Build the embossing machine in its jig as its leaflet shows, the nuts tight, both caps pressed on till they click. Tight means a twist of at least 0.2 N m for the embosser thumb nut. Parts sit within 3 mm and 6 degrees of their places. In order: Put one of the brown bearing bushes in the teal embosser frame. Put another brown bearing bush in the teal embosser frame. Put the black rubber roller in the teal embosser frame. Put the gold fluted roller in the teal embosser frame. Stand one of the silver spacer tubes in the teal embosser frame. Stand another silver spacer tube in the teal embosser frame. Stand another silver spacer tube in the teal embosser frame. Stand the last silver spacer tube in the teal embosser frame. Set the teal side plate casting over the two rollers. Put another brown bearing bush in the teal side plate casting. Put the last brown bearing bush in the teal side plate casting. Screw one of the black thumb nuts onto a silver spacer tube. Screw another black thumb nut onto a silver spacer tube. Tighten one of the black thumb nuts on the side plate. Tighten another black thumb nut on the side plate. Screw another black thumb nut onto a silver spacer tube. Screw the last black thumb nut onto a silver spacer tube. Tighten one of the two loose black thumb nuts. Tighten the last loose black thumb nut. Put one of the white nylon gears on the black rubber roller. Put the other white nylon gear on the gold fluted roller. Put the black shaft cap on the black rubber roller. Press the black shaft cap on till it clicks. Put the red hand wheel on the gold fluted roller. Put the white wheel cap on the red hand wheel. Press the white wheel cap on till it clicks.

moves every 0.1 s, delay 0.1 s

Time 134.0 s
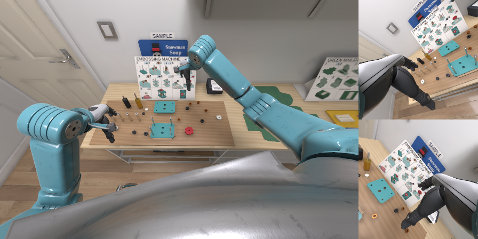C558 R507597371500600500477500597096t515488623i521606624m504606625e569577309 L436596305500600500526500403096t515512623i521394624m504394625e415601240

hold
R500503500 L500503500
R500509500e495514498 L500509500e498508501
R500518500e492526497 L500517500e495516503
R499525500e492533497 L500524500e491521502
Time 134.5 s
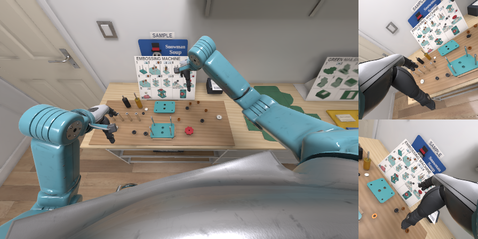C558 R507597370500600500476500597096t515488623i521606624m504606625e567579307 L436597305500600500526500403096t515512623i521394624m504394625e414600240

R500529501e494532496 L499528501e488520498
R500527500e495530497 L500527500e488519498
R500523500e495528499 L500524500e490518501
R500520500e495527500 L500521500e490518504
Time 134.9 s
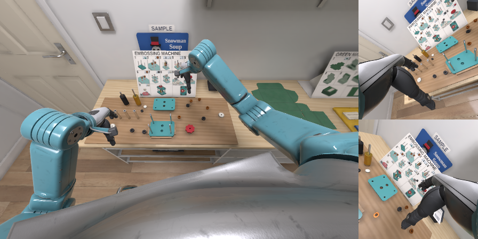C558 R508599369500600500476500597096t515488623i521606624m504606625e565583304 L436598303500600500526500403096t515512623i521394624m504394625e410599238

R500522500e494528500 L500522501e490518504
R500519500e494527500 L500520501e492518507
R500513499e493524501 L500514501499500500500e496517510
R500504500e494513501
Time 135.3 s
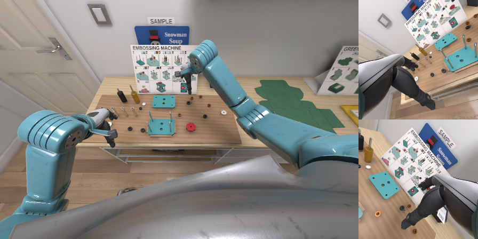C558 R509597366500600500477500597096t515488623i521606624m504606625e564585302 L437597301500600500526500403096t515512623i521394624m504394625e407598238

R500500500e496504500
hold
hold
hold
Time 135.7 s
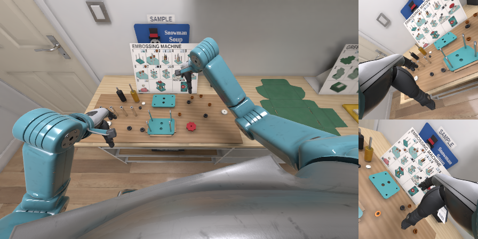C558 R509596366500600500476500597096t515488623i521606624m504606625e563585302 L437597301500600499526499403096t515512623i521394624m504394625e407597239

hold
B504505494
B512515480
B521526463
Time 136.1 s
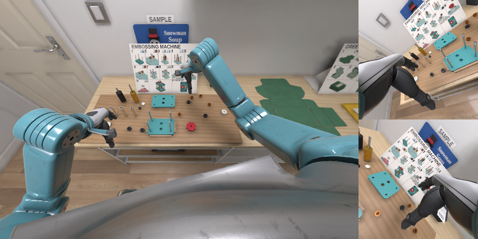C557 R508596366500600500476500597096t515488623i521606624m504606625e562585303 L436596301500600500526500403096t515512623i521394624m504394625e406597239

L497502502500500499500 B529535451
B534540445
B534540445
B530535451
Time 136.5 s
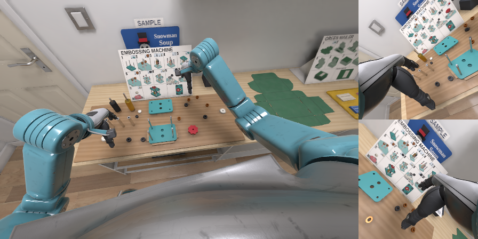C558 R509597366500600500476500597096t515488623i521606624m504606625e563585302 L437597301501600500526499403096t515512623i521394624m504394625e408597238

B521526464
B511514481
hold
hold
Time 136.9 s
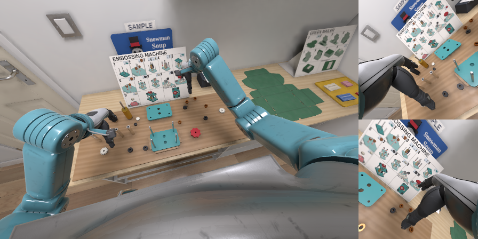C558 R509597366500600500477500597096t515488623i521606624m504606625e563585302 L437597301501600499526499403096t515512623i521394624m504394625e408597238

hold
hold
hold
hold
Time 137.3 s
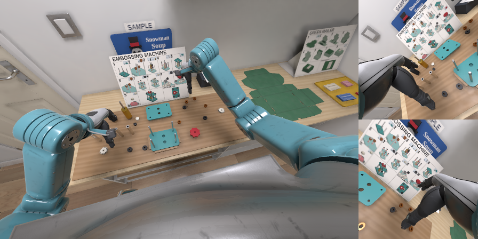C558 R509597366500600500477500597096t515488623i521606624m504606625e563585302 L437597301501600500526499403096t515512623i521394624m504394625e407597238

hold
hold
Li501500500
Li502500500m501500500
Li502500500m502500500
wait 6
Ri501500500
Ri502500500m501500500
Ri502500500m502500500
hold
hold
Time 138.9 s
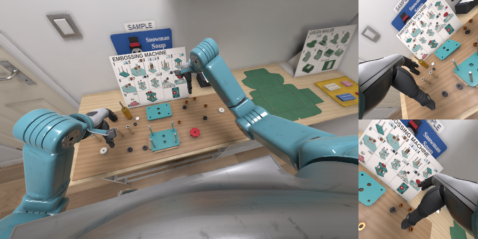C558 R509597366500600500476500597096t515488623i523606624m506606625e563585302 L437597301501600500526499403096t515512623i523394624m506394625e407597238

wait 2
R500502501i501498501 L499501502i501502501
R501513505500498500500t500505501i501491501m500494500 L491505512500501500500t500495501i501509501m500506500
R502528509500495500500t500511501i500486501m500488500 L482511524500502500500t500489501i500514501m500512500
R504542514501492500500t500511501i500488500m500488500 L472517535500503500500t500489501i500512500m500512500
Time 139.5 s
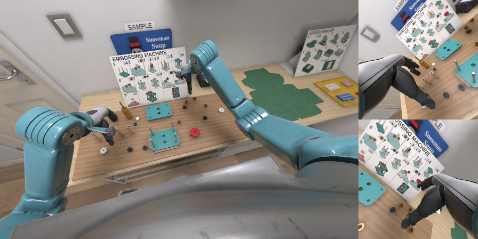C558 R509602368500600500473500596090t515493624i524596626m506600625e564586301 L433599306501600499524499403090t515507624i524404626m506400625e406597238

R505549517502489501500t500513500i500490500m500488500 L465520543500504500500t500487500i500510500m500512500
R504548516502489501500t500512500i500489500m500488500 L462521547501505500500t500488500i500511500m500512500
R503542514501490501500t500512500i500489500m500488500 L462522547502506500500t500488500i500511500m500512500
R502535512501491501500t500512500i500489500m500488500 L463523547502506500500t500496500i500501500m500502500
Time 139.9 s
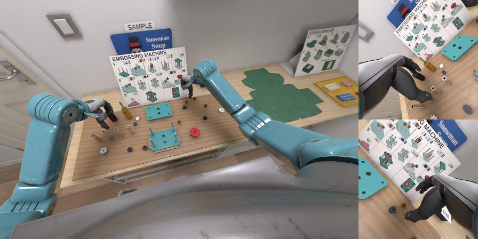C558 R510621374500600501460499591060t515508624i524582626m506585625e567589298 L419608324501600499518499402060t515492624i524418626m506415625e401593241

R502531511502492501500t500511500i500490500m501488500 L464524546501506500500t501484499i499506500m500507499
R502530509502494501500t500510500i500495500m501495500 L466524543501505501500t500497500i500502500m500504500
R502530508501495500500t500502500i500496500m500495500 L470524537501504501500t500498500i500502500m500503500
R501526505500496500500t500503500 L481523524t499503500m500501500
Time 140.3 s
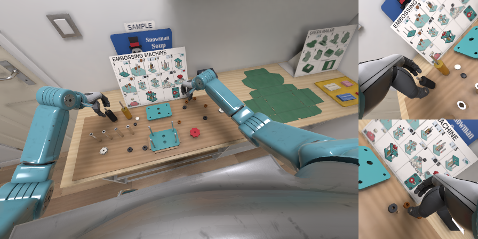C558 R511634378499600503451497587040t515520624i524574626m507575625e566589297 L405618341501600499511499401049t516484624i524421626m506420625e400588249

R500520503t500501500i500497500 L491521512
R500512501t500508499i500495499m500496499 L498513504
Rt500501500i500499500m500499500
Ri500502500 L500501500501500500500
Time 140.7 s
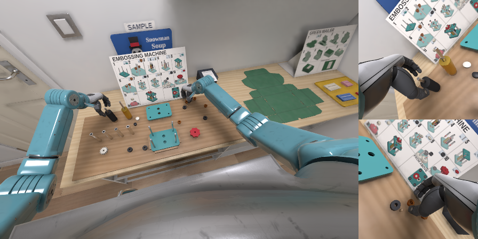C558 R511640379499600502449497586031t515524624i524569625m506571625e565589298 L402623345500600500510500400050t515485624i524420626m506421625e401588251

hold
Rt500499500m500501500
hold
hold
R500507501t500501500i500499500m500499500
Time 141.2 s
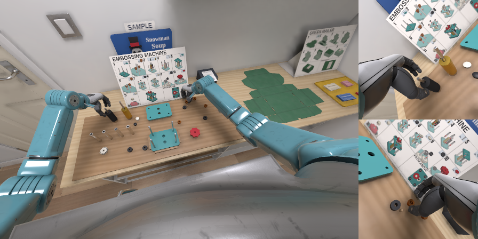C558 R511640379499600503449497586036t515521624i524572625m506572625e565589298 L402623345501600500510500400050t515485624i524420626m506421625e401589250

R500514502t501508499i500496499m500496499
R500516502t500502500i500497500m500498500
R500512501t500506499i500497499m500497499
R500507500501499500500t501513497i499493499m500494498
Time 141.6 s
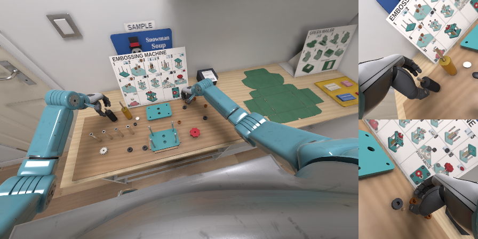C558 R511645380499600502449497586028t515526624i524569625m506569625e563589298 L402623345501600500510500400050t515485624i524420626m506421625e401589250

Rt500502500i500499500m500499500
R500501500500500500500t500505499i500497500m500497500
R500500500t499491502i500503501m500503502
Rt499493501m500502501
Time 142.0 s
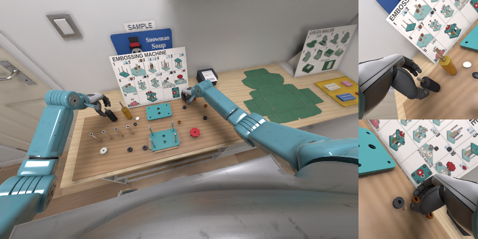C558 R511646380499600503449497586020t516531623i524566625m506566625e563589297 L402623345501600500510500400050t515485624i524420626m506421625e401589250

R500499500t499500502i500497501m500497501
R500499500t500504500
R500499500t500506500i500494500m500495500
Rt500503499i500498499m500499499
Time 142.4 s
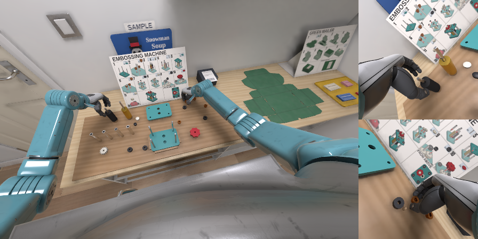C558 R511645380499600503449497586018t515530624i524563626m506564626e563589297 L402623345501600500510500400050t515485624i524420626m506421625e401589250

Rt501508498i500496498m500497498
R500500500500501500500t501515495i499493497m500493497
R499494496t502522492i498489497m500490496
R495483490500500500500t503525490i498487496m499488495
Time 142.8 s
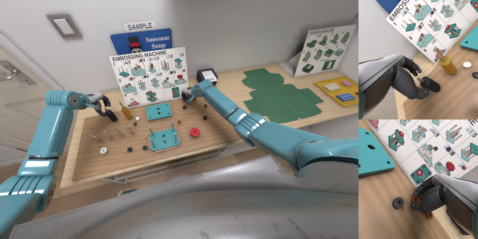C558 R511645379499600503450497586013t515534623i524562625m506562624e563590297 L402623345501600500510500400050t515485624i524420626m506421625e401589250

R489474479500499499500
R481470465501499498500t502523491
R475470455501500497500t502521492i498488496m500490496
R473471450500500496500t502519493i498490496
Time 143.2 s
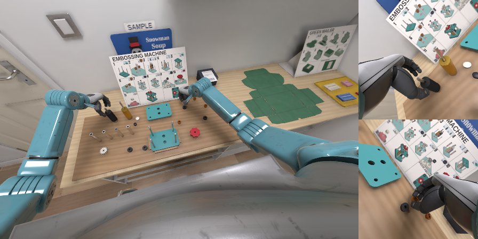C558 R504633367501600504449497586012t515535623i524561625m505562624e566594291 L402623345501600500510500400050t515485624i524420626m506421625e401589250

R472471450500500496500t502517494i498491497m500492497
R472472450500500496500t502516495
R472473449501501496500t502515495i498492497m500493497
R471474449501501495500t501514495e485500501
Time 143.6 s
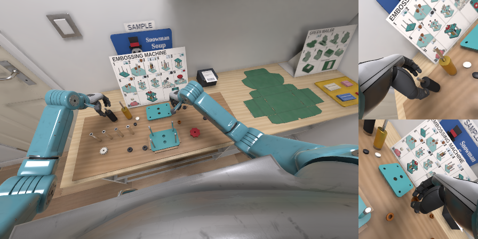C558 R493621346506600506449498586013t515534624i524561625m506562624e561598286 L402623345501600500510500400050t515485624i524420626m506421625e401589250

R470479448500500495500t501513496i498493498e487494511
R471488448500500496500m500494498e483496507
R473506451500500496500t501514496e480504493
R477528459500500496500e485510483
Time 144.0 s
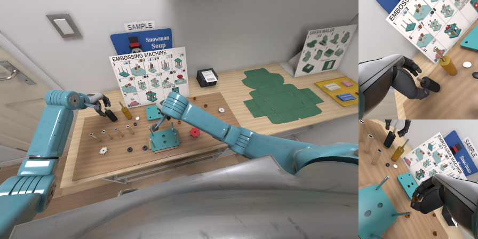C558 R482617325512599507450500587013t515534624i524562625m506562625e555597287 L402623345501600500510500400050t515485624i524420626m506421625e401589250

R485544472500500497500e494511480
R493550486500500498500t501512496e502509482
R498544495i499493498e505506487
R500533499t501511497m500494498
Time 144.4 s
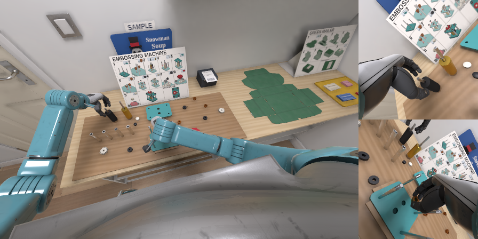C558 R478635318516599507450502587013t515534624i524562625m506562625e554601280 L402623345500600500510500400050t515485624i524420626m506421625e401589250

R501520499i499494498
Rt501510497m500495498
hold
Rt501510497
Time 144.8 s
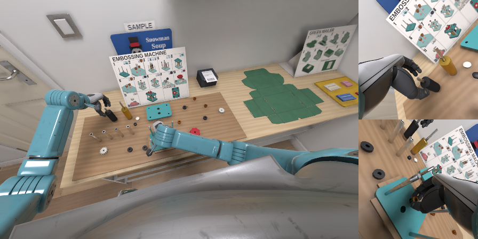C558 R478640317515599507450502587013t515533624i524561625m506562625e555602279 L402623345501600500510500400050t515485624i524420626m506421625e401589250

hold
Rt501509497i499495498
hold
hold
R499501501t501512496i499494499
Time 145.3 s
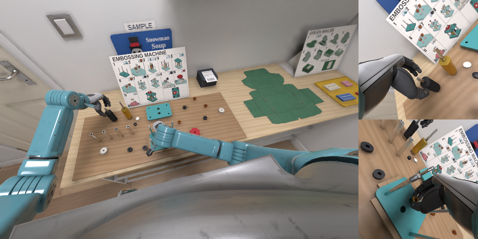C558 R478640317515599507450502587013t515533624i524561625m506562625e555602279 L402623345501600500510500400050t515485624i524420626m506421625e401589250

R499504501t501514495i499493498m500494497
R500505501t501515495
R500505500t501514495
R500504500
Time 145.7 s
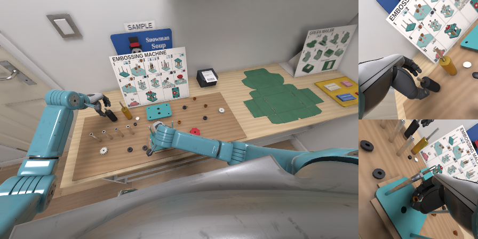C558 R478642318515599507450502587013t515534624i524561625m506562624e555602278 L402623345501600500510500400050t515485624i524420626m506421625e401589250

R498503500500500501500m500493497
R497502500499500503500
R500502500498500507500t502516495i498492498 L500500500
R503502501497500511500t502517494i498492497
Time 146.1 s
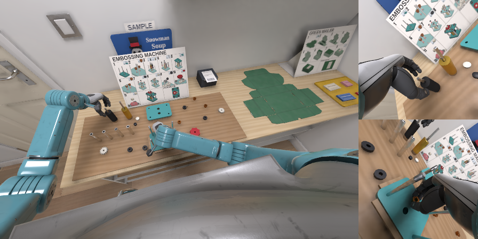C558 R477643318511599506450501587013t515533624i524561625m506561624e556602278 L402623345501600500510500400050t515485624i524420626m506421625e401589250

R504501502498500511500t502518494m500493498
R503501502498500509500t502517494
hold
hold
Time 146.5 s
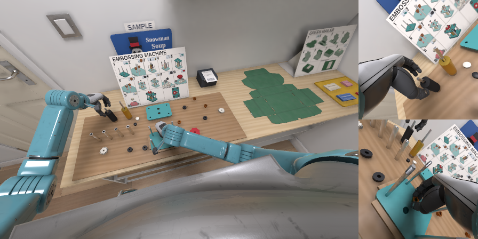C558 R478643318499600503450497587013t515533624i524561625m506561624e562603276 L402623345501600500510500400050t515485624i524420626m506421625e401589250

hold
Rt501509498i499496499m500497499
Rt500501500i500500501m500499500
Rt500499500i500501500m500501500
R500501500500501500500t500499500i500502500m500502500
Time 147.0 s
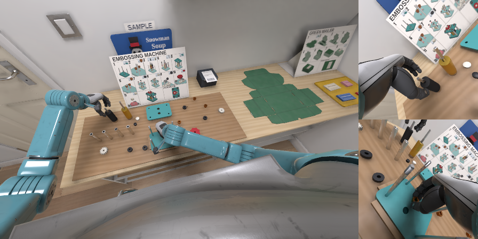C558 R478643318499600503450497587015t515532624i524562626m506562625e562603276 L402623345501600500510500400050t515485624i524420626m506421625e401589250

Rt500498499i500502499m500503499
R500499500t500498500i500503500m500503500
R500485500t500490500i500508500m500508500
R501467501500499500500t500490501
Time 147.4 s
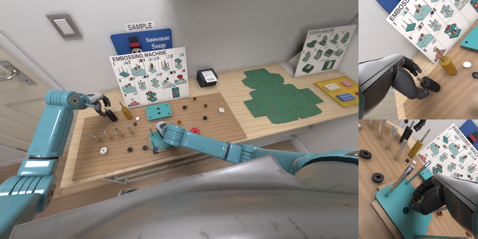C558 R478643318499600503451497587020t515530624i524565625m506565624e562603276 L402623345501600500510500400050t515485624i524420626m506421625e401589250

R505449505t500493500i500506500e500492518
R512442511t500497500e502489523
R525449522m501501501e512487524
R538464532
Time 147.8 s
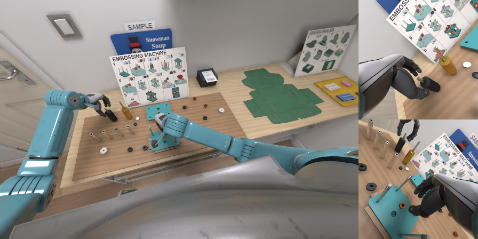C558 R481622321498600503450496586035t515521624i524572625m506572625e563599284 L402623345501600500510500400050t515485624i524420626m506421625e401589250

R547484539
R550500542
R551511542
R551516542500499500500
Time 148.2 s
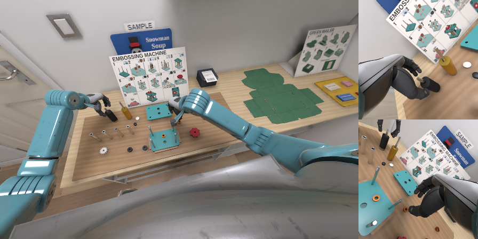C558 R500617337499600503450497586036t515521624i524572625m507572626e579593288 L402623345501600500510500400050t515485624i524420626m506421625e401589250

R552519541
R552519542
R551520542
R549521541
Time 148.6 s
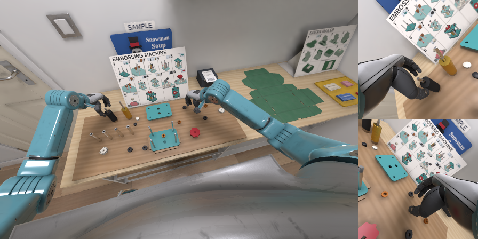C558 R522624354498600502449497586036t515521624i524572625m507572626e593587287 L402623345501600500510500400050t515485624i524420626m506421625e401589250

R546524538
R540527533
R527527522
R514523512
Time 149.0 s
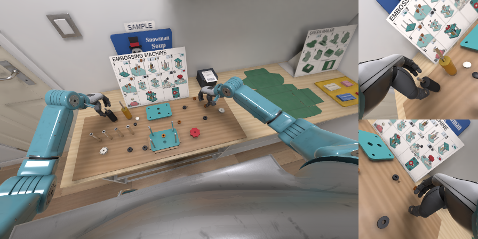C558 R540635369498600502449497586036t515521624i524572625m507572626e595583289 L402623345501600500510500400050t515485624i524420626m506421625e401589250

R505514504
hold
hold
hold
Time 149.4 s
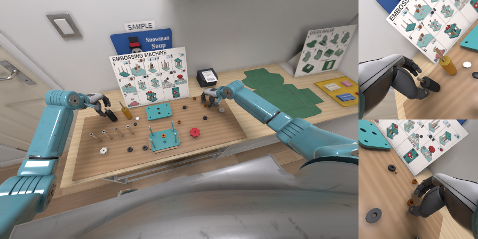C558 R542640371498600503449497586036t515521624i524572625m507572626e594584289 L402623345501600500510500400050t515485624i524420626m506421625e401589250

hold
R500507501t500501500
R501514502t501508499i500497500m500496499
R501516501t500502500i500499500m500497499
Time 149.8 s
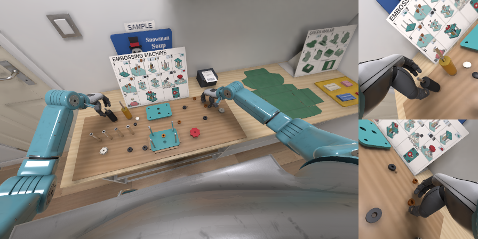C558 R542642371498600503449497586034t515523624i524571625m507571625e593585289 L402623345501600500510500400050t515485624i524420626m506421625e401589250

R500513501t501504500i500498500m500497499
Rt501513497i499493499m499493498
R499502500t500501500i500499500m500500501
Rt500507498i500496499m500496499
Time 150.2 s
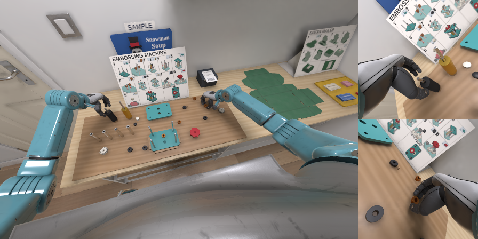C558 R542646371498600503449497586019t516532623i523566625m506566624e592586289 L402623345501600500510500400050t515485624i524420626m506421625e401589250

Rt499493502i501502501m500503502
Rm500502501
Rt500499502i500497501m500497501
Rt500504501i500495500m500495500
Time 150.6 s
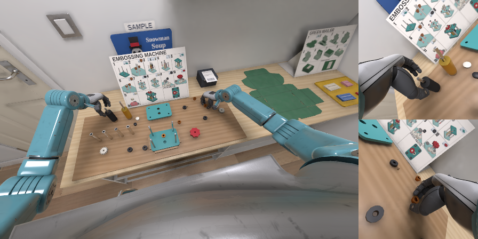C558 R542646371498600503449497586026t515527624i524567626m506567626e592586289 L402623345501600500510500400050t515485624i524420626m506421625e401589250

Ri500494500m500495500
Rt500504499i500497499m500498499
Rt501512497i499494499m500494498
Rt502518493i498491497m500491496
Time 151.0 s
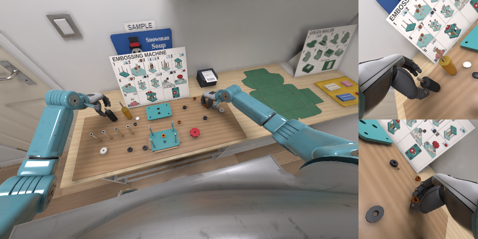C558 R542646371498600503449497586015t515532624i524562625m506562625e592586289 L402623345501600500510500400050t515485624i524420626m506421625e401589250

R499492498t502518494i498491497
R496478495501498500500
R487466487501494499500t501515495
R475461474501490499500m499492497e514490499
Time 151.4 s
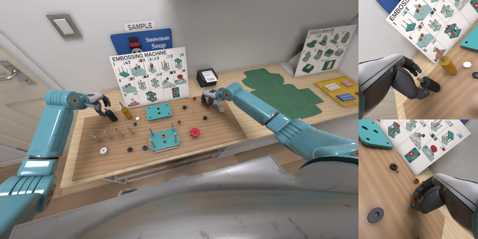C558 R540638369499600504446496584013t515533624i524561625m507562625e595584288 L402623345501600500510500400050t515485624i524420626m506421625e401589250

R465463464502487499500t501515495
R459469459502485499500i499492498m500493498
R456474456502483499500t501514496
R454477455503482499500
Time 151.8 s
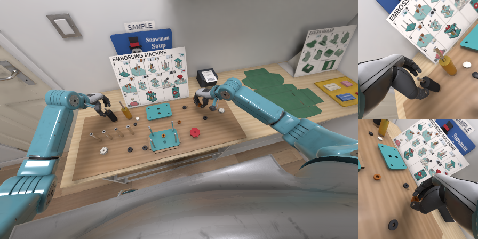C558 R524625353500600507430495571013t515533624i524561625m507562625e598583287 L402623345501600500510500400050t515485624i524420626m506421625e401589250

R454479455503481499500t501513496i499493498
R455481454503480499500t501511497i499494498m499495498
R455482454503480499500t500510497i499495498
R454483454503480500500t500508497m500496498
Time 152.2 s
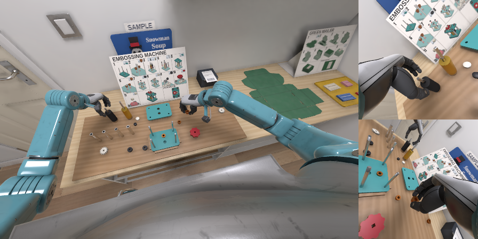C558 R505616334499599512413493549013t515533624i524561625m506561625e592585289 L402623345501600500510500400050t515485624i524420626m506421625e401589250

R454488454503481500500t500508498i499496499
R455498454503482500500
R459514458502484500500t501511497i499495499m500495498
R466534466502485500500
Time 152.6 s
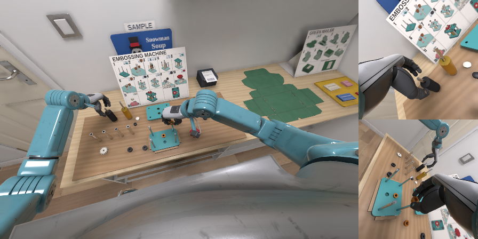C558 R487616316496599516404492525014t515532624i524561625m507561625e580590291 L402623345500600500510500400050t515485624i524420626m506421625e401589250

R477548476502488501500
R488552487502491501500t501510497m499496498
R496546496501495501500t501509497i499496498
R499534500m500496499
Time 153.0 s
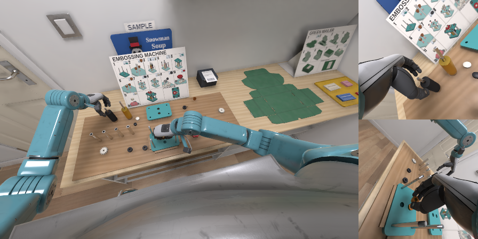C558 R480635310493598518401491512014t515533624i524561625m506562625e577595285 L402623345501600500510500400050t515485624i524420626m506421625e401589250

R500521500m500496499
Rt501512496i499494498m500494498
R501502500t502514496i498492498m500493497
Rm500492497
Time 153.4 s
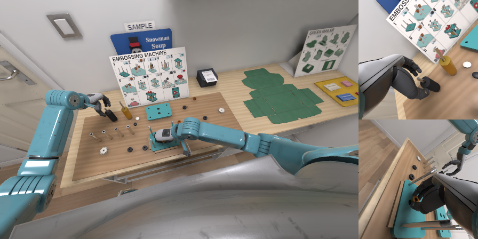C558 R480641309493598518401490511013t515533624i524561625m506562625e577596284 L402623345501600500510500400050t515485624i524420626m506421625e401589250

Rt502514496
Rm499493497
Rt501513496i499493498m500494498
Rt501512496i499494498m500495498
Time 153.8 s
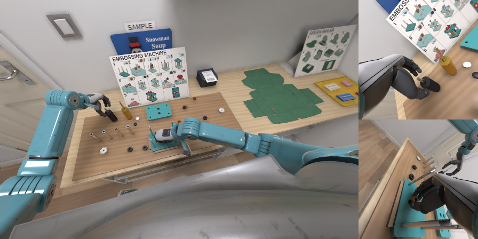C558 R480640310492598518401490511013t516533624i524561625m506561625e578596283 L402623345501600500510500400050t515485624i524420626m506421625e401589250

Rt500511497
Rt500510497m500495498 Lt500497500i500503499m500502500
R500501500i499495498m500496498 L500502500i500502500m500501500
R501503500t501510497 L500505501t501486498i500507499m500506499
